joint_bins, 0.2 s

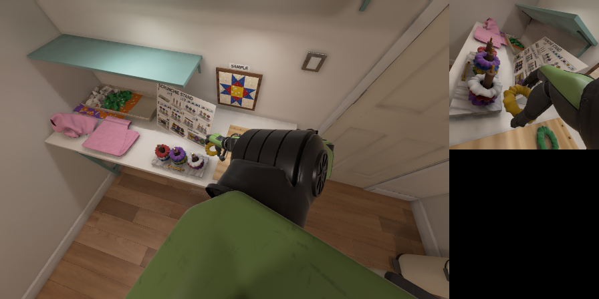R joints -33 43 105 -26 56, 362 -378 898, 23 4 -97, 94 -27 21, 80, tips 15 -2 125, 24 92 125, 6 94 125, -10 43 56. Torso joints 873. Base. Head -58 60. Camera 85 -57 1611, 26 -42 -87, -85 -53 0

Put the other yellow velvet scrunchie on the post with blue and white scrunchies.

152 115 129 106 119 174 128 128 128 128 128 128 128 128 128 128 128 128 128 128 128 128 128 128
